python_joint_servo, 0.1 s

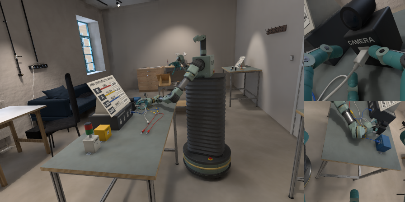R joints 53 43 -22 129 -100 93 -130, 378 -84 340, 4 87 -49, 100 -3 1, 142, tips 0 -82 147, 71 41 147, -71 41 147. L joints 30 36 -51 84 -6 -109 -139, 582 466 55, 57 82 -6, 82 -57 -6, 49, tips 0 33 145, 26 -14 146, -29 -20 146. Torso joints 421. Base. Camera -359 1867 546, 47 -84 -27, -88 -46 -9
right.servo_j([0.929, 0.753, -0.392, 2.252, -1.753, 1.620, -2.272])
right.gripper.move(0.142)
right.move_thumb(0.000, -0.082, 0.147)
right.move_index(0.071, 0.041, 0.147)
right.move_middle(-0.071, 0.041, 0.147)
left.servo_j([0.520, 0.621, -0.890, 1.462, -0.104, -1.903, -2.427])
left.gripper.move(0.049)
left.move_thumb(0.000, 0.033, 0.145)
left.move_index(0.026, -0.014, 0.146)
left.move_middle(-0.029, -0.020, 0.146)
torso.move(0.421)
base.move(0.000, 0.000, 0.000)

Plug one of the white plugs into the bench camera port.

left.servo_j([0.483, 0.602, -0.845, 1.544, -0.097, -1.979, -2.413])
left.gripper.move(0.064)
left.move_thumb(0.000, 0.046, 0.147)
left.move_index(0.026, -0.015, 0.146)
left.move_middle(-0.035, -0.023, 0.146)
base.move(0.000, 0.000, -0.001)
